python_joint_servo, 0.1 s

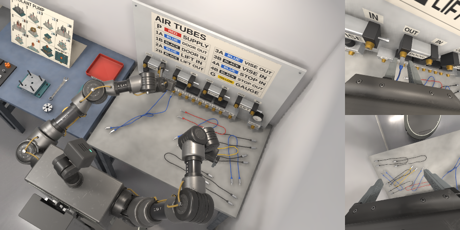R joints -6 146 24 111 -72 55 136, 385 -398 371, 0 0 -100, 0 100 0, 110. L joints 106 -13 -99 46 -64 -15 -27, 749 -72 215, 68 -10 -72, 2 -99 15, 28. Torso joints 655. Base. Camera -97 -449 1692, 41 17 -90, 47 -88 5
right.servo_j([-0.102, 2.556, 0.413, 1.931, -1.262, 0.962, 2.369])
right.gripper.move(0.110)
left.servo_j([1.843, -0.221, -1.728, 0.808, -1.121, -0.256, -0.463])
left.gripper.move(0.028)
torso.move(0.655)
base.move(0.000, 0.000, 0.000)

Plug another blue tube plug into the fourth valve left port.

right.servo_j([-0.101, 2.556, 0.413, 1.932, -1.263, 0.963, 2.370])
left.servo_j([1.850, -0.211, -1.720, 0.836, -1.133, -0.264, -0.447])
